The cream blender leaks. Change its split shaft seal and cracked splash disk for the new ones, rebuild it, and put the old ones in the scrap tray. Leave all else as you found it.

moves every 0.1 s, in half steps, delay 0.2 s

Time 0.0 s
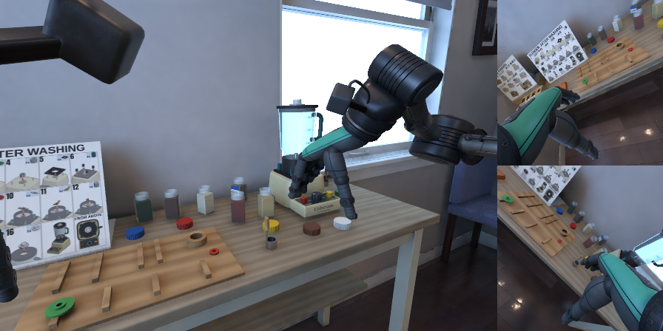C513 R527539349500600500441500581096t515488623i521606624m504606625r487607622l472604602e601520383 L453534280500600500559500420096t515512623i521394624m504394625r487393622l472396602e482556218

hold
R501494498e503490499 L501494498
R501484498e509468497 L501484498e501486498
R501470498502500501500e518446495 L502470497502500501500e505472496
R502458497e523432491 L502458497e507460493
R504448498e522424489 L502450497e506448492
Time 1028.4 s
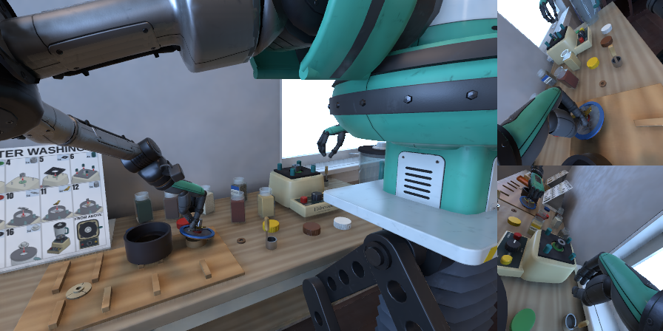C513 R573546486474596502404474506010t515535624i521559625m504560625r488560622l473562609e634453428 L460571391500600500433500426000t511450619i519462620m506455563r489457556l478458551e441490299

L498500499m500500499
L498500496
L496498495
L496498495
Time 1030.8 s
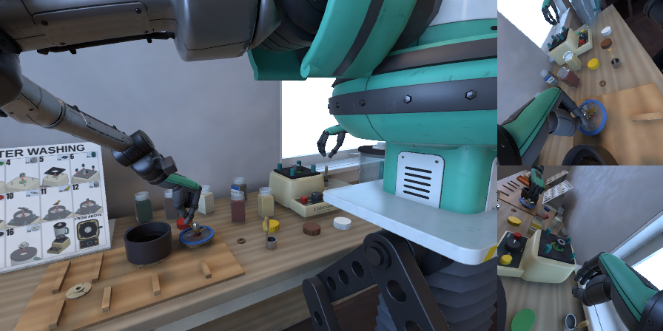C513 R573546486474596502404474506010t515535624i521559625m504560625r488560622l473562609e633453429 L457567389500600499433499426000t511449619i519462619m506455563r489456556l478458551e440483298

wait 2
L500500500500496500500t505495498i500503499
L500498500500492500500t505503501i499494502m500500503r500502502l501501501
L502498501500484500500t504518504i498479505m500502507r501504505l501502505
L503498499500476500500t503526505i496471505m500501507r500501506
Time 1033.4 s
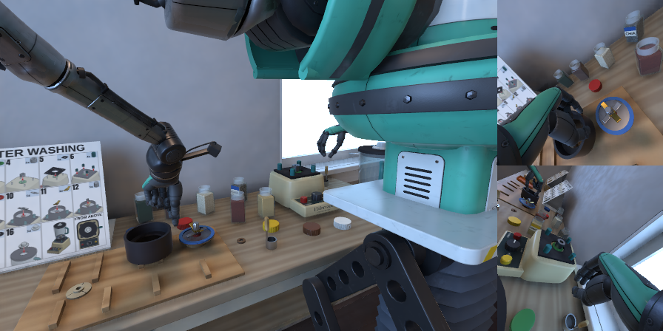C513 R573546486474596502404474506010t515535624i521559625m504560625r488560622l473562609e633453429 L446563384500600500558500418017t515476624i515431626m506457574r490459566l479461559e440468295

L459496482499464502500
L465496483500470500500
L474496489500478500500
L485498494500486500500
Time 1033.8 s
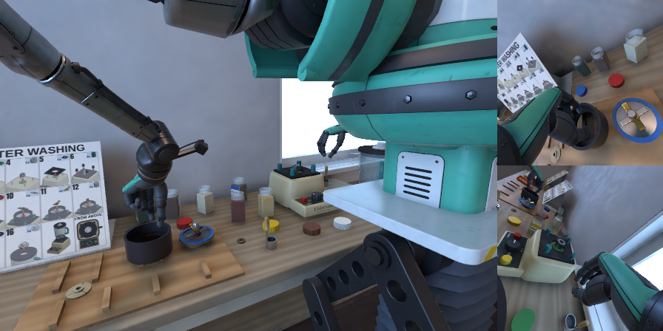C513 R573546486474596502404474506010t515535624i521559625m504560625r488560622l473562609e633453429 L439562381500600500574500433017t515476624i515431626m506457574r490459566l479461559e440466295

L494500498
hold
hold
hold
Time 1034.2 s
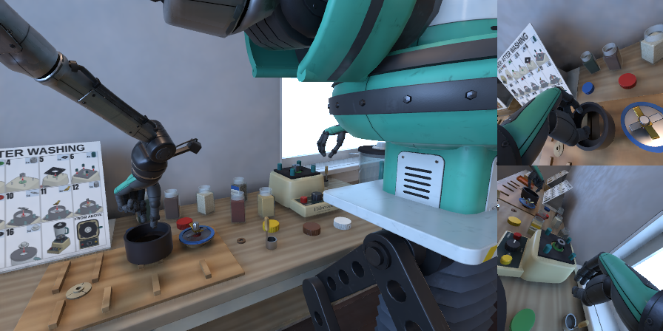C513 R573546486474596502404474506010t515535624i521559625m504560625r488560622l473562609e633453429 L436562380500600500578500437017t515476624i515431626m506457574r490459566l479461559e440466295

Lt500502501i499496500m500500501
Lt500515502i499481499m499498508r500501506l500500502
Lt499536498i500460493m498474534r499491529l500501515
Lt499548487i501451484m498435538r497453547l496479541
Lt500543481i503462483m499421521r499425534l492437537
Lt499525484i504480488m500445500r499428508l490418506
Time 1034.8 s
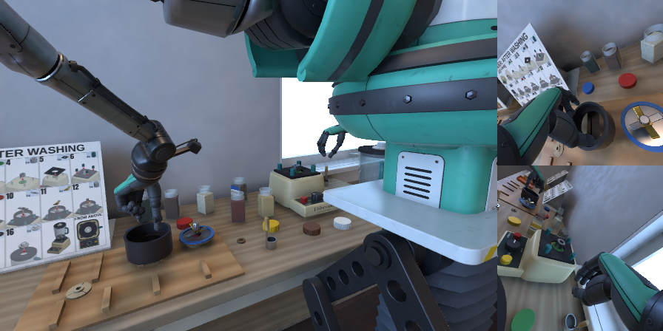C513 R573546486474596502404474506010t515535624i521559625m504560625r488560622l473562609e633453429 L436562380500600500578500437086t514511623i515391619m504429610r489447600l479460581e440466295

Lt501510492i504492495m500477494
Lt501503496i503498498m500491495r500483492l498474482
Lr500491495l500492492
Lt500494505i501506505m500505505r500502504l503505506
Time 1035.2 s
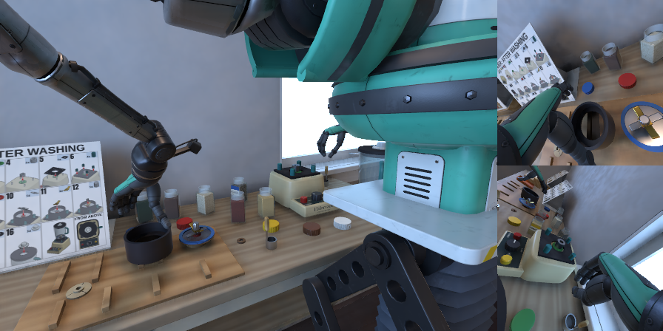C513 R573546486474596502404474506010t515535624i521559625m504560625r488560622l473562609e633453429 L437562380500600500578500437096t515536607i520370607m504373610r488375608l469378587e440466295

L500502500t500488510i500512510m500511510r500509509l503511511
L500506500m500511509r500512509
L501512498t500491506i500505504m500505504r500506504l501504503
L501516498i500504503m500504502r500503502l500501501
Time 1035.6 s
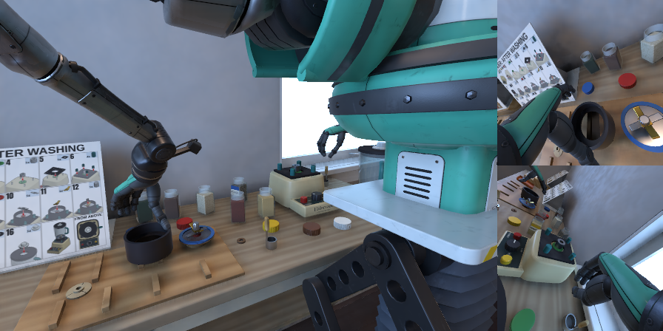C513 R573546486474596502404474506010t515535624i521559625m504560625r488560622l473562609e633453429 L436562380500600500578500437096t515526615i521381616m504381618r488381614l472386595e440466295

L501518498t500501500i500502501m500501500
L500520500t500507495i500502501m500502501
L500520500t500501499i500502501m500501501
L499518502t500496502i500499500m500499500
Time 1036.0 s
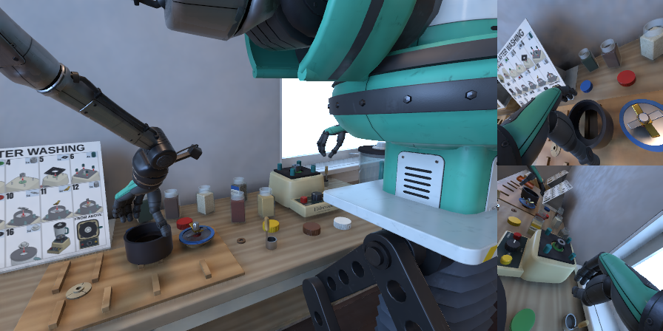C513 R573546486474596502404474506010t515535624i521559625m504560625r488560622l473562609e633453429 L437567380500600500578500437096t515527615i521384618m504384619r488384616l472387596e440469295

L499516502t500492504i500502501m500501500
L500512500t500502499i500501501
L500508500t500501500m500501501
L500504500t500498501i500501500
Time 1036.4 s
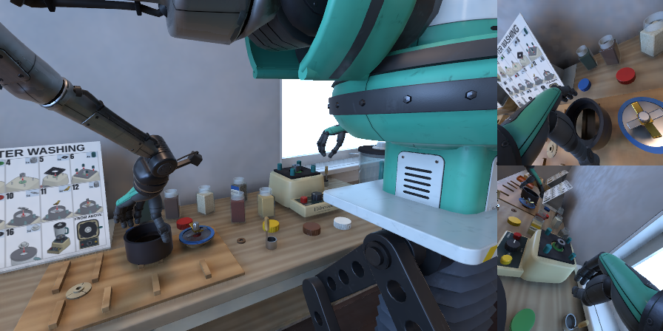C513 R573546486474596502404474506010t515535624i521559625m504560625r488560622l473562609e633453429 L436570380500600500578500437096t515521618i521385619m504385619r488384616l472387596e440473295

Lt500489504i500505502m500502501
Lt500499500i501500500m500501500
Lm500499500
Li500497499
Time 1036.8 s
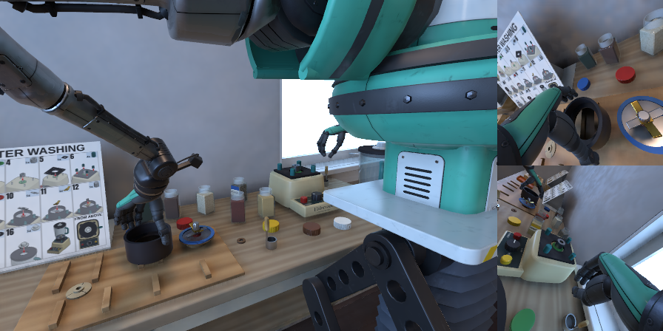C513 R573546486474596502404474506010t515535624i521559625m504560625r488560622l473562609e633453429 L436570380500600500578500437096t515516620i521388620m504386620r488384616l472387596e440473295

hold
hold
Lt500495503i500506504m500506504r500506504l500505504
Lt500490505i500511506m500512505r500511505l500510507
Lt500489505i500514505m500513503r500513504l500509506
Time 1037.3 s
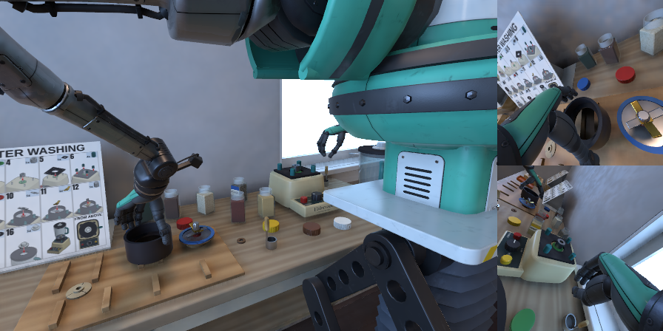C513 R573546486474596502404474506010t515535624i521559625m504560625r488560622l473562609e633453429 L436570380500600500578500437096t515520619i521386620m504386621r488385617l472388597e440473295

Lt500490504i500507503m500511502r500512502l500506504
Lt500504498i500498499m500504500
Lt500498500i500506502m500502501r500506500l500504502
Lt500488503i500512503m500504501l501506503
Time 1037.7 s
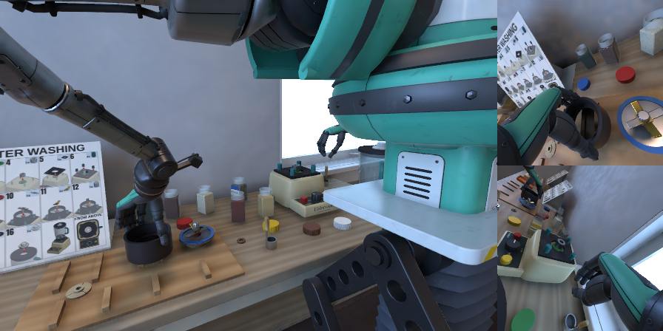C513 R573546486474596502404474506010t515535624i521559625m504560625r488560622l473562609e633453429 L436570380500600500578500437096t515514622i521395624m504397625r488400621l472397603e440473295

Lt500477504i500515503m500505501r500502500
Lt500476504m500505500r500504501l500502501
Lt500476504i499513502m500506500l500501501
Lt500478503
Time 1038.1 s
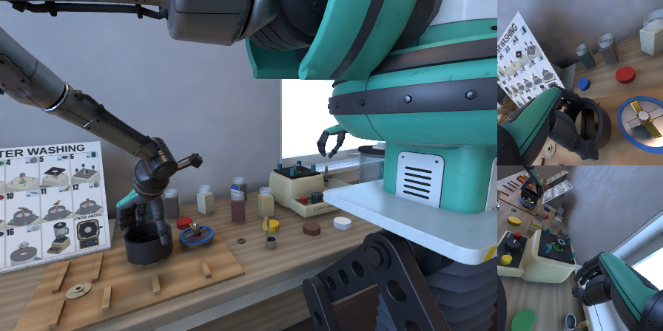C513 R573546486474596502404474506010t515535624i521559625m504560625r488560622l473562609e633453429 L437570380500600500578500437096t515512622i521399625m504398625r488402621l472403606e440473295

Lt500479503i499513502
Li499512502
hold
Lt499481503r500504501
hold
Lt499482503i500512502r501503500
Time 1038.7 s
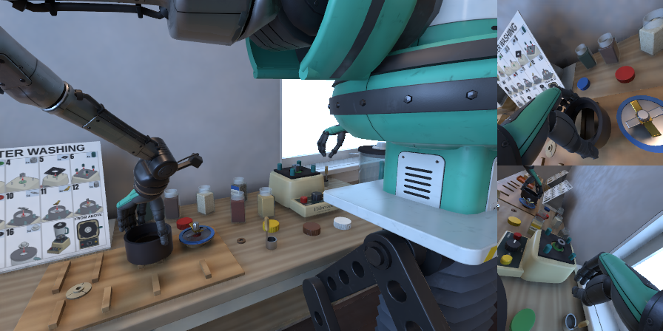C513 R573546486474596502404474506010t515535624i521559625m504560625r488560622l473562609e633453429 L437570380500600500578500437096t516512623i521399625m504398625r488402622l473405607e440473295

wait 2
L500496500t498482503i499510502m501506500r500504501
L500492500t498483503
L500488500i499509502m500505501
L500484500t499484503r501503500
L500482500t499485503r501502500
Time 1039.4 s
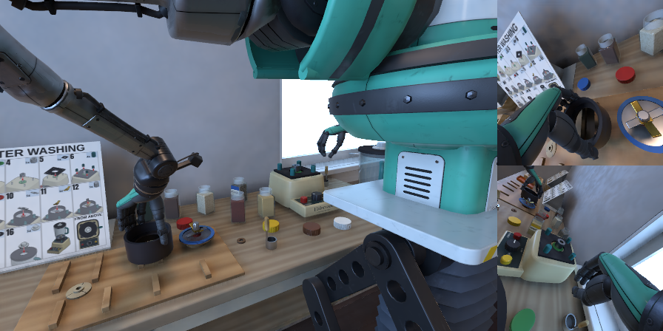C513 R573546486474596502404474506010t515535624i521559625m504560625r488560622l473562609e633453429 L437569380500600500578500437096t515512623i521399625m504398625r488402622l473405607e440472295

L500482500t499482503i500511502m500506500r501503500
L500484500t499481503i500512502m500507500
L500488500t499480503r500504501
Lt499481503i499511502
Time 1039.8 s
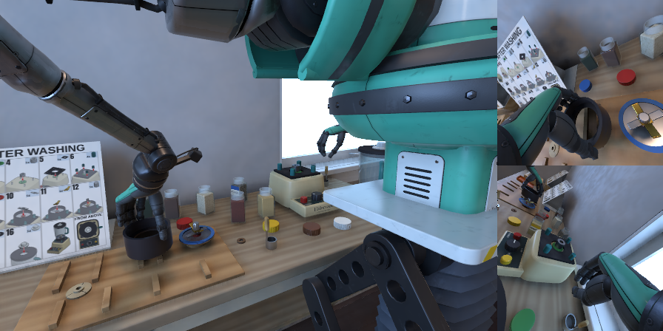C513 R573546486474596502404474506010t515535624i521559625m504560625r488560622l473562609e633453429 L436566380500600500578500437096t515512623i521399625m504398625r488402621l473405607e440469295

L500496500t499483503i499510502m500506501
Lt499484503r501503500
Lr501502500
hold
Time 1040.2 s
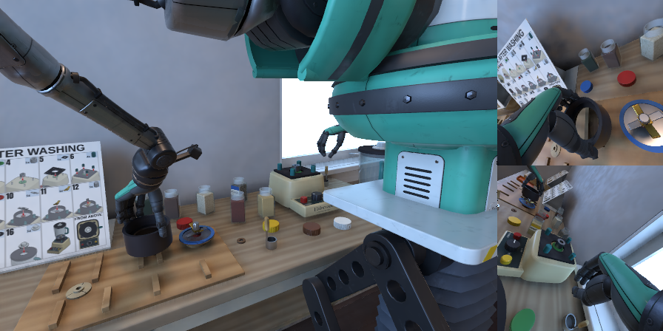C513 R573546486474596502404474506010t515535624i521559625m504560625r488560622l473562609e633453429 L436565380500600500578500437096t515512623i521399625m504398625r488402622l473405607e440469295

Lt499483503r500503500
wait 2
L500492500
L500484500
L500468500r501504501
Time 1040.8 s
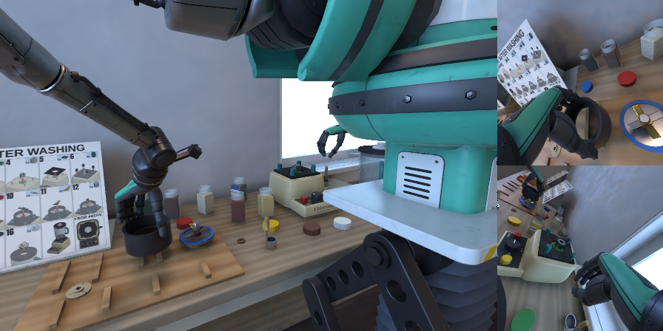C513 R573546486474596502404474506010t515535624i521559625m504560625r488560622l473562609e633453429 L436564380500600500578500437096t515512623i521399625m504398625r488402621l473405607e440468295

L502454501
L510438507
L521432512
L536436522498506499500
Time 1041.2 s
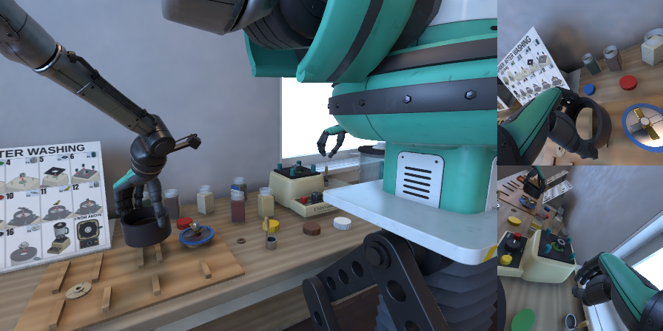C513 R573546486474596502404474506010t515535624i521559625m504560625r488560622l473562609e633453429 L437556381500600501578500437096t515512623i521399625m504398625r488402622l473405607e441462294

L549446531498512499500
L560460539500516500500
L567472544500514500500
L570476546500514500500
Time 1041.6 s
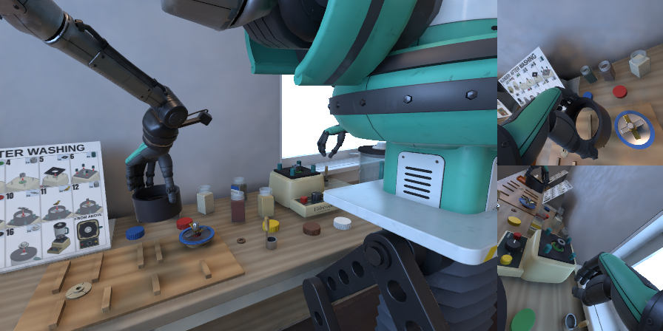C513 R573546486474596502404474506010t515535624i521559625m504560625r488560622l473562609e633453429 L446545387500600500574500432096t515512623i521399625m504398625r488402622l473405607e441462294

L570476546500514500500
L570478546500512500500
L571484549500512500500
L569488552500512500500
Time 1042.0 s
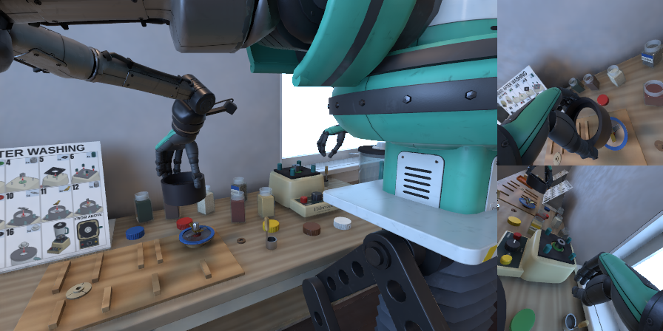C513 R573546486474596502404474506010t515535624i521559625m504560625r488560622l473562609e633453429 L460540396500600500567500426096t515512623i521399625m504398625r488402622l473405607e439484300

L563490553500512500500
L562490555500510500500e524572582
L562492555499508502500
L565496554499508502500
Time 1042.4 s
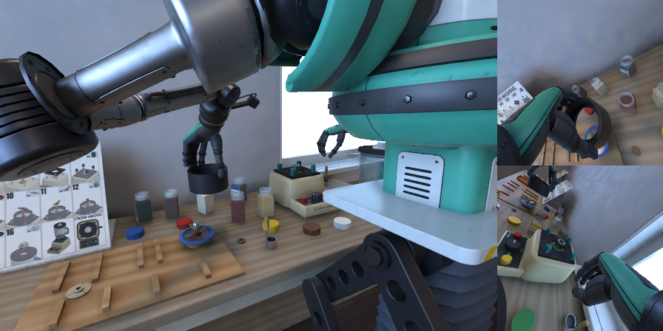C513 R573546486474597502404474506010t515535624i521559625m504560625r488560622l473562609e633453429 L473538407500600500561500421096t515512623i521399625m504398625r488402622l473405607e444504315

L567500554500508500500
L564502556502508501500
L562500558502508501500
L561500556500508500500
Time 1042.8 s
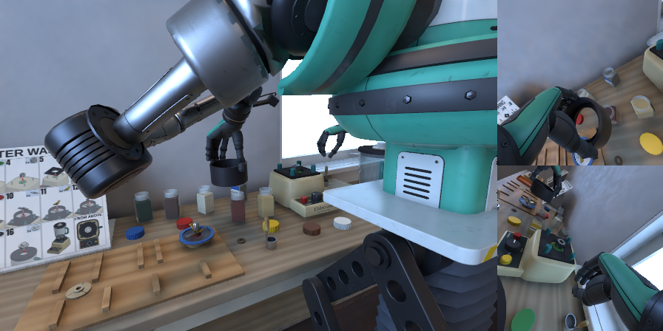C513 R573546486474596502404474506010t515535624i521559625m504560625r488560622l473562609e634453428 L486538418499600499557500418096t515512623i521399625m504398625r488402622l473405607e451514332

L563498553500508500500
L563498553500508500500
L565498554500508500500e543502568
L564498556500508500500e542496566
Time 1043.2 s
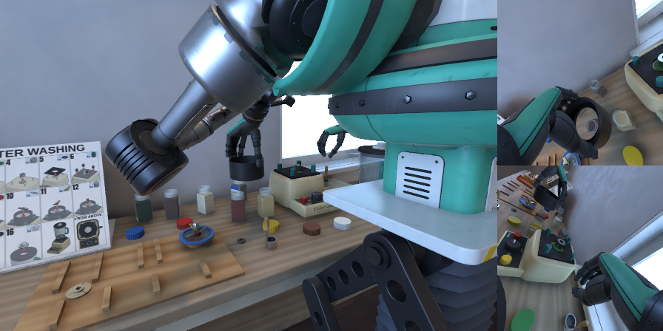C513 R573546486474597502404474506010t515535624i521559625m504560625r488560622l473562609e633453428 L499538429499600499552499415096t515512623i521399625m504398625r488402622l473405607e459517347

L562498555502508501500
L562498555502508501500
L565500554500508500500
L566498555500508500500
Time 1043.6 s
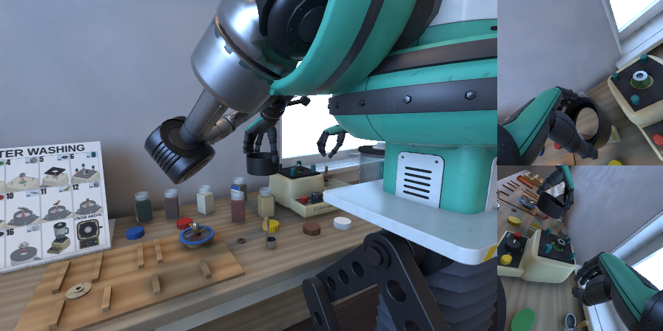C513 R573546486474596502404474506010t515535624i521559625m504560625r488560622l473562609e634453428 L511538441498600498547500412096t515512623i521399625m504398625r488402622l473405607e469517360

L568498556502508501500
L566498555502506501500
L564498556500506500500
L562498555501508498500e553474544
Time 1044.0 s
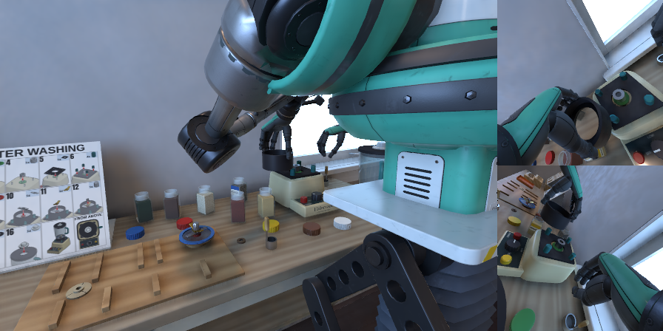C513 R573546486474596502404474506010t515535624i521559625m504560625r488560622l473562609e633453428 L525538452497600498543499409096t515512623i521399625m504398625r488402622l473405607e480514371

L559498552500508500500
L549500546502506501500
L540498537503506499500m501505500r501503500e535474527
L526500525e516474519
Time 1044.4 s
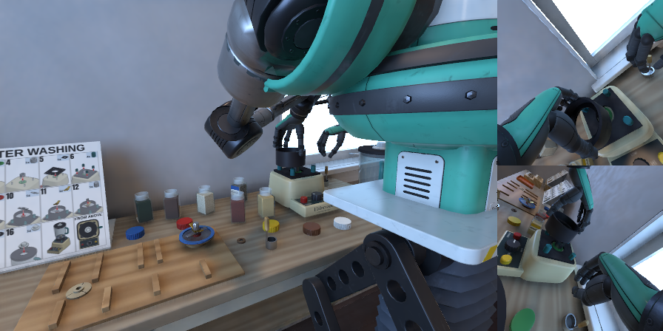C513 R573546486474596502404474506010t515535624i521559625m504560625r488560622l473562609e633453428 L536538463496600497538499408096t515512623i521399625m504398625r488402622l473405607e492509379

L517498514e508478513
Le503490507
L502498501500500500500
hold
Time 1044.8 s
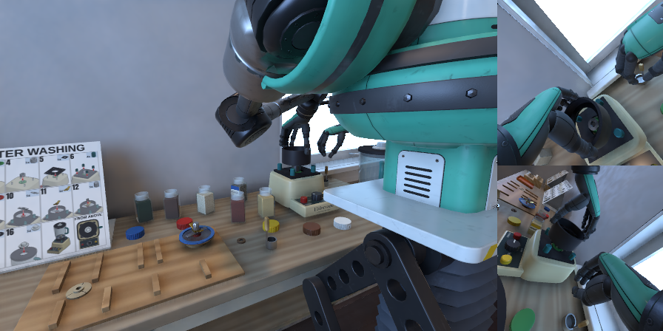C513 R573546486474596502404474506010t515535624i521559625m504560625r488560622l473562609e633453429 L541538467497600498536499407096t515512623i521399625m504398625r488402622l473405607e494505382

hold
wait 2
Le494494501
L499502497t499484503i499509502m500505500
L498504499e491490503
